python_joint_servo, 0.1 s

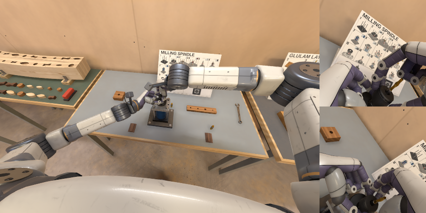R joints 91 21 -98 106 54 -65 67, 528 50 214, 0 0 -100, 88 47 0, 29, tips 18 27 123, 23 71 125, 4 70 126, -10 43 56, -22 42 51. L joints 27 48 -53 114 7 -19 123, 536 57 186, 20 -94 -29, -98 -21 0, 14, tips 15 -24 125, 17 -60 125, 7 -45 63, -10 -43 56, -22 -41 51. Torso joints 708. Camera 124 9 652, 61 8 -79, 13 -99 0
right.servo_j([1.583, 0.361, -1.705, 1.845, 0.950, -1.129, 1.172])
right.gripper.move(0.029)
right.move_thumb(0.018, 0.027, 0.123)
right.move_index(0.023, 0.071, 0.125)
right.move_middle(0.004, 0.070, 0.126)
right.move_ring(-0.010, 0.043, 0.056)
right.move_little(-0.022, 0.042, 0.051)
left.servo_j([0.467, 0.838, -0.931, 1.993, 0.129, -0.325, 2.150])
left.gripper.move(0.014)
left.move_thumb(0.015, -0.024, 0.125)
left.move_index(0.017, -0.060, 0.125)
left.move_middle(0.007, -0.045, 0.063)
left.move_ring(-0.010, -0.043, 0.056)
left.move_little(-0.022, -0.041, 0.051)
torso.move(0.708)

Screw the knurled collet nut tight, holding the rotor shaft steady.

right.servo_j([1.584, 0.358, -1.704, 1.840, 0.953, -1.131, 1.169])
right.gripper.move(0.042)
right.move_thumb(0.016, 0.020, 0.124)
right.move_index(0.023, 0.078, 0.125)
right.move_middle(0.005, 0.076, 0.125)
right.move_ring(-0.010, 0.041, 0.061)
right.move_little(-0.021, 0.040, 0.056)
left.servo_j([0.460, 0.838, -0.927, 1.999, 0.125, -0.327, 2.150])
left.gripper.move(0.025)
left.move_thumb(0.015, -0.019, 0.124)
left.move_index(0.016, -0.072, 0.125)
left.move_middle(0.007, -0.044, 0.069)
left.move_ring(-0.010, -0.042, 0.061)
left.move_little(-0.021, -0.040, 0.056)
